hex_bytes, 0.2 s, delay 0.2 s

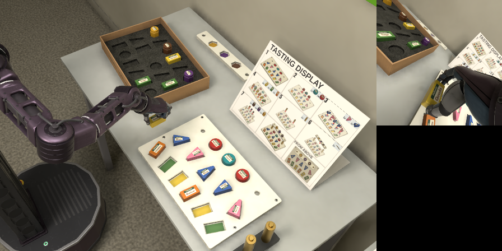R -104 1016 841, 0 100 0, 82 0 58, 53, tips 13 6 104, 20 72 105, 5 72 105, -8 35 47, -18 35 43. Base. Camera 1119, 0 78 62, 100 0 0

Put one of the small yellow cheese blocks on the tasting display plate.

5B376C8027F97FD7DA868800800800800800800800800800800800800800800800800800800
